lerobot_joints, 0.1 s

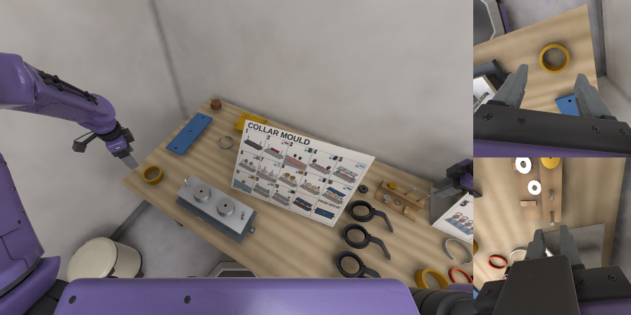R joints 93 85 70 59 -54 -89 -61, 396 -709 930, 0 0 -100, 86 -51 0, 24. L joints 140 10 -14 99 14 -46 -65, 500 379 981, 0 1 -100, 86 51 0, 69. Torso joints 813. Base. Head 0 55. Camera 122 0 1518, 57 0 -82, 0 -100 0
{"right_j1.pos": 92.8, "right_j2.pos": 85.2, "right_j3.pos": 69.6, "right_j4.pos": 58.7, "right_j5.pos": -54.0, "right_j6.pos": -89.5, "right_j7.pos": -60.5, "right_grip.pos": 25, "left_j1.pos": 140.0, "left_j2.pos": 9.8, "left_j3.pos": -13.8, "left_j4.pos": 99.1, "left_j5.pos": 13.7, "left_j6.pos": -46.3, "left_j7.pos": -65.1, "left_grip.pos": 73, "t1.pos": 812.8, "forward.pos": 0.0, "left.pos": 0.0, "turn_left.pos": 0.0, "pan.pos": 0.0, "tilt.pos": 54.9}

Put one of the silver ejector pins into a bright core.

{"right_j1.pos": 89.0, "right_j2.pos": 82.6, "right_j3.pos": 66.9, "right_j4.pos": 55.8, "right_j5.pos": -52.1, "right_j6.pos": -83.3, "right_j7.pos": -64.3, "right_grip.pos": 25, "left_j1.pos": 139.9, "left_j2.pos": 9.8, "left_j3.pos": -13.8, "left_j4.pos": 99.0, "left_j5.pos": 13.7, "left_j6.pos": -46.4, "left_j7.pos": -65.1, "left_grip.pos": 73, "t1.pos": 812.7, "forward.pos": 0.0, "left.pos": 0.0, "turn_left.pos": 0.0, "pan.pos": 0.0, "tilt.pos": 54.9}
